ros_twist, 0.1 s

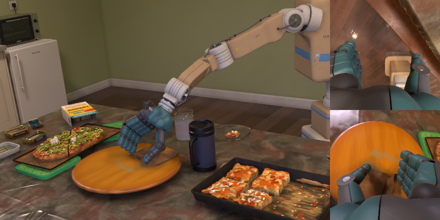R 409 -977 82, 30 -65 -70, -78 -59 23, 84, tips 0 -56 181, 43 53 184, 14 53 184, -14 53 184, -43 53 184. L 652 241 94, -2 0 -100, 0 -100 0, 156, tips 0 97 180, 43 -93 183, 14 -93 183, -14 -93 183, -43 -93 183. Camera 1952 -1021 728, -95 10 -31, 13 99 -9

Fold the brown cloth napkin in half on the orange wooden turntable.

right_twist: {linear: {x: -0.003, y: 0.000, z: -0.017}, angular: {x: 0.02, y: -0.03, z: 0.00}}
right_gripper: {position: 0.085}
right_thumb: {thumb_x: 0.000, thumb_y: 0.000, thumb_z: 0.000}
right_index: {index_x: 0.000, index_y: 0.000, index_z: 0.000}
right_middle: {middle_x: 0.000, middle_y: 0.000, middle_z: 0.000}
right_ring: {ring_x: 0.000, ring_y: 0.000, ring_z: 0.000}
right_little: {little_x: 0.000, little_y: 0.000, little_z: 0.000}
left_twist: {linear: {x: 0.000, y: 0.000, z: 0.000}, angular: {x: 0.00, y: 0.00, z: 0.00}}
left_gripper: {position: 0.156}
left_thumb: {thumb_x: 0.000, thumb_y: 0.000, thumb_z: 0.000}
left_index: {index_x: 0.000, index_y: 0.000, index_z: 0.000}
left_middle: {middle_x: 0.000, middle_y: 0.000, middle_z: 0.000}
left_ring: {ring_x: 0.000, ring_y: 0.000, ring_z: 0.000}
left_little: {little_x: 0.000, little_y: 0.000, little_z: 0.000}
